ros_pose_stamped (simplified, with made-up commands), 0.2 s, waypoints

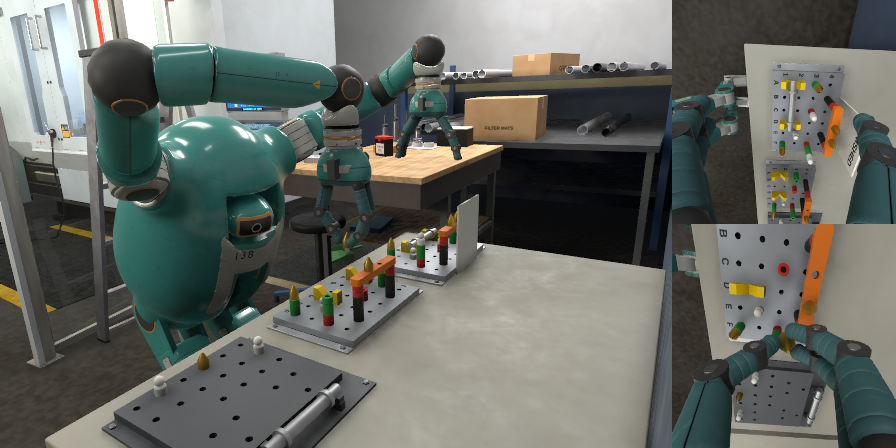R 479 -128 153, 0 -1 -100, 99 16 0, 6, tips 0 -12 145, 12 9 146, -12 13 147. L 416 333 226, 0 0 -100, 100 -1 0, 126, tips 0 75 145, 12 -74 147, -12 -74 147. Base. Camera 908 -757 390, -56 78 -27, 82 57 -4
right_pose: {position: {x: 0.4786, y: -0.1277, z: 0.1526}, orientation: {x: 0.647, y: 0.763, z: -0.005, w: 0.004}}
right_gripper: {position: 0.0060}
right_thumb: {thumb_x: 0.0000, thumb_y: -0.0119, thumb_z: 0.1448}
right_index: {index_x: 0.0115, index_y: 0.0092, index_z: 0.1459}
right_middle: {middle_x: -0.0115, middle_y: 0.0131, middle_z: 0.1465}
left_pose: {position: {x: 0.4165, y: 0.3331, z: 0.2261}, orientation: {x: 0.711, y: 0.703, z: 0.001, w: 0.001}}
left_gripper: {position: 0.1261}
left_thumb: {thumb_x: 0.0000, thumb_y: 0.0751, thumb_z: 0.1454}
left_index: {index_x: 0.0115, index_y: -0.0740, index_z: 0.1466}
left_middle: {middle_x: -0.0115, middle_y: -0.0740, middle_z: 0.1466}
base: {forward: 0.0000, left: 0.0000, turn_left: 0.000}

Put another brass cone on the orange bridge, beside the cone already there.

right_pose: {position: {x: 0.4962, y: -0.0864, z: 0.1458}, orientation: {x: 0.688, y: 0.726, z: -0.003, w: 0.003}}
right_gripper: {position: 0.0000}
right_thumb: {thumb_x: 0.0000, thumb_y: -0.0076, thumb_z: 0.1430}
right_index: {index_x: 0.0115, index_y: 0.0077, index_z: 0.1452}
right_middle: {middle_x: -0.0115, middle_y: 0.0080, middle_z: 0.1447}
left_pose: {position: {x: 0.4165, y: 0.3332, z: 0.2263}, orientation: {x: 0.711, y: 0.703, z: 0.001, w: 0.002}}
base: {forward: 0.0000, left: -0.0001, turn_left: 0.000}
